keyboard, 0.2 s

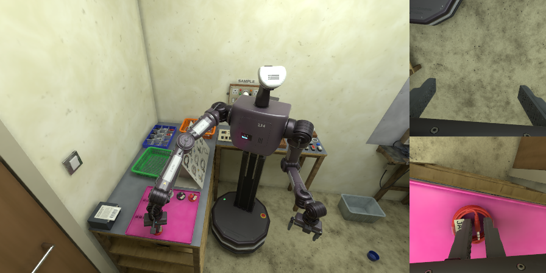R -256 989 514, -13 99 -2, -98 -13 -17, 15. L 507 977 489, 0 100 0, 89 0 -46, 110. Base. Camera 1818, 0 59 81, 100 0 0

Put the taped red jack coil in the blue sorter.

R> f1
